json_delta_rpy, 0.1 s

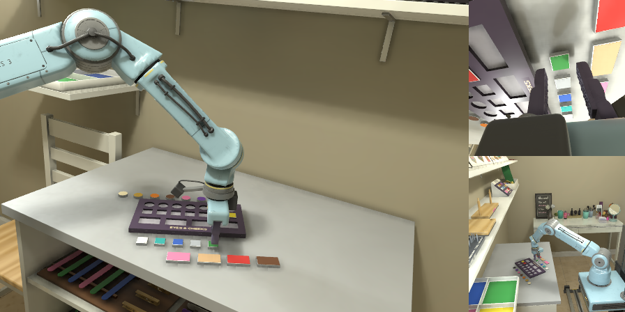R 504 -434 36, 0 0 -100, -86 -51 0, 33. Camera -145 -758 478, 86 39 -34, 45 -89 10

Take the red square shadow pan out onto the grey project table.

{"arm": {"position": {"x": 14.0, "y": 6.7, "z": 3.4}}}
